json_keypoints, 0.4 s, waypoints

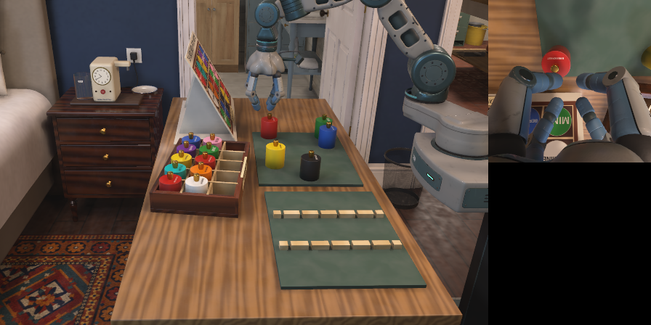R 553 -269 126, 1 0 -100, 72 69 1, 34, tips 0 -27 157, 26 0 157, 0 26 158, -27 0 157. Base. Camera 683 1111 585, -5 -90 -43, -100 4 2
{"arm": {"points": [551.6, -268.2, 245.7, 533.4, -287.4, 125.6, 572.5, -250.0, 125.9], "thumb": [0.0, -26.7, 157.3], "index": [26.0, 0.0, 157.1], "middle": [0.0, 26.5, 157.6], "ring": [-26.7, 0.0, 157.2]}, "base": [0.0, 0.0, 0.000]}

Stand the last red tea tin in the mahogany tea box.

{"arm": {"points": [529.8, -291.5, 226.9, 510.5, -310.3, 106.9, 548.9, -272.6, 106.8], "thumb": [0.0, -25.8, 156.8], "index": [25.8, 0.0, 157.5], "middle": [0.0, 26.4, 157.6], "ring": [-25.9, 0.0, 157.1]}}
